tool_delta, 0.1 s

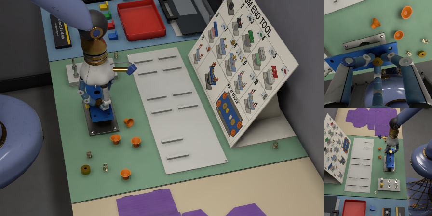R -171 997 1076, -1 100 0, -51 0 -86, 18, tips 0 -17 146, 14 8 145, -16 8 146. Base. Camera 1092, 0 69 73, 100 0 0

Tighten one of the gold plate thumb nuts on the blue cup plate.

R500500499500500531485t500511495i486494493m515490491 B500500500
